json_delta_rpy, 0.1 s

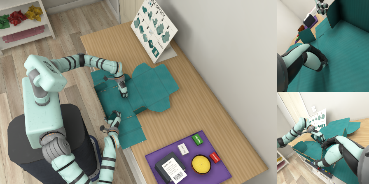R 360 -46 930, -32 85 -42, 93 36 2, 50, tips 12 9 105, 18 69 105, 4 74 105. L 475 107 852, -6 -2 -100, -32 95 0, 0, tips 13 -34 101, 17 -41 102, 4 -43 102. Base. Camera 313 -709 2202, 17 51 -84, 95 -30 1

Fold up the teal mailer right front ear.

{"right": {"position": {"x": 8.1, "y": -0.2, "z": 7.1}, "rotation": {"roll": -3.4, "pitch": -3.7, "yaw": 4.5}, "grip": 0.60, "thumb": {"thumb_x": 1.0, "thumb_y": -1.1, "thumb_z": 0.4}, "middle": {"middle_x": 0.0, "middle_y": -4.3, "middle_z": 0.0}}, "left": {"thumb": {"thumb_x": -0.4, "thumb_y": 2.9, "thumb_z": 2.0}, "index": {"index_x": -0.5, "index_y": -0.2, "index_z": 1.1}, "middle": {"middle_x": 0.0, "middle_y": -1.7, "middle_z": 1.0}}}
